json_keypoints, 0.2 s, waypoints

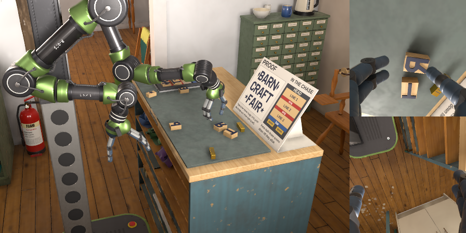R 108 -226 96, 27 -3 -96, 96 -11 27, 126, tips 0 -75 146, 12 74 147, -12 74 147. L 538 -22 85, 4 -1 -100, 93 37 3, 54, tips 0 36 145, 12 -35 147, -12 -35 146. Base. Camera -68 -1429 876, 25 85 -47, 96 -29 -1
{"right": {"points": [75.6, -222.7, 211.3, 37.9, -218.2, 76.0, 177.6, -234.6, 115.5], "thumb": [0.0, -74.9, 145.6], "index": [11.5, 73.7, 146.7], "middle": [-11.5, 73.7, 146.7]}, "left": {"points": [533.4, -19.9, 205.0, 572.1, -7.8, 86.2, 503.4, -35.4, 84.1], "thumb": [0.0, 36.0, 145.0], "index": [11.5, -35.3, 146.8], "middle": [-11.5, -35.0, 146.3]}, "base": [0.0, 0.0, 0.000]}

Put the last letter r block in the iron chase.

{"right": {"points": [75.8, -222.4, 211.3, 38.1, -218.1, 76.0, 177.8, -234.5, 115.5], "index": [11.5, 73.6, 146.8], "middle": [-11.5, 73.6, 146.8]}, "left": {"points": [537.4, -30.5, 196.6, 573.8, -21.1, 76.7, 502.0, -41.5, 76.5], "thumb": [0.0, 35.9, 145.0], "index": [11.5, -35.5, 146.9], "middle": [-11.5, -34.7, 146.4]}, "base": [0.0, 0.1, 0.000]}
